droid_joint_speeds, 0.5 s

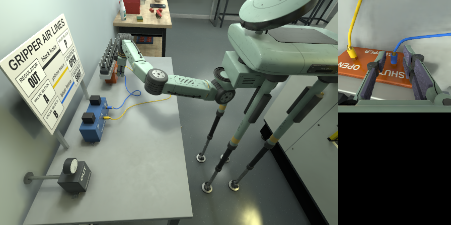R joints -14 104 84 79 -93 -82 -68, 809 -303 913, 25 -18 -95, -1 98 -19, 36. Torso joints 583. Base. Camera 573 684 1536, -8 -70 -71, -100 5 6

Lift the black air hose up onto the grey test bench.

[-0.08, 0.05, -0.08, 0.11, -0.04, -0.06, -0.04, 0.52, 0.000, 0.000, 0.000, 0.000]
